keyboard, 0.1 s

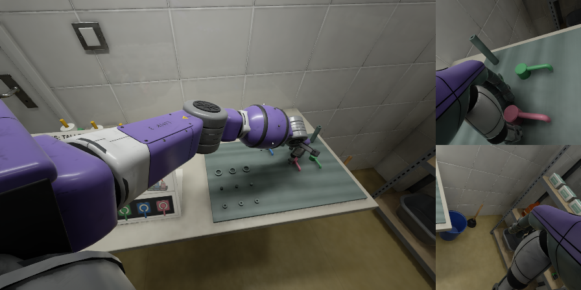R 542 151 -26, 0 100 0, 60 0 80, 96, tips 15 -12 123, 21 106 124, 4 106 125, -13 107 122. L 307 526 444, 0 100 0, -72 0 -69, 40, tips 15 -19 124, 24 -74 125, 6 -74 126, -10 -40 66. Base. Head 37 46. Camera 559, 0 72 70, 100 0 0

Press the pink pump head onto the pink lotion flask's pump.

L> x8 thumb 0 -1 0 index 0 3 0 middle 0 3 0
